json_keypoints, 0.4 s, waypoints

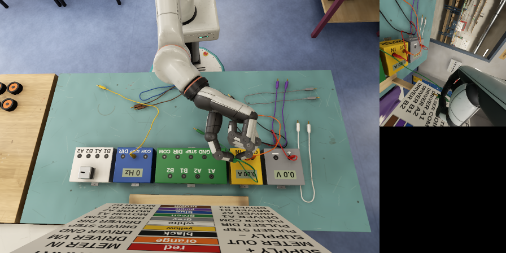R 833 119 280, 95 -1 -32, 1 100 2, 0, tips 25 55 154, 27 79 156, 10 64 89, -15 61 80, -31 60 72. Base. Camera 896 23 774, -32 -2 -95, 7 100 -5
{"arm": {"points": [719.8, 119.5, 318.3, 833.3, 108.9, 279.6, 833.6, 128.9, 280.0], "thumb": [25.0, 54.8, 154.5], "index": [26.6, 79.2, 156.4], "middle": [9.5, 64.0, 89.0], "ring": [-14.6, 61.0, 79.5], "little": [-31.4, 59.9, 72.4]}, "base": [0.0, 0.0, 0.000]}

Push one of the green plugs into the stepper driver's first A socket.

{"arm": {"points": [728.3, 75.2, 193.3, 843.5, 64.3, 159.9, 843.7, 84.4, 160.0], "thumb": [25.1, 59.8, 152.3], "index": [27.3, 75.0, 154.1], "middle": [9.5, 64.0, 89.3], "ring": [-15.0, 61.4, 79.2], "little": [-30.7, 59.8, 72.4]}, "base": [0.0, 0.1, 0.000]}
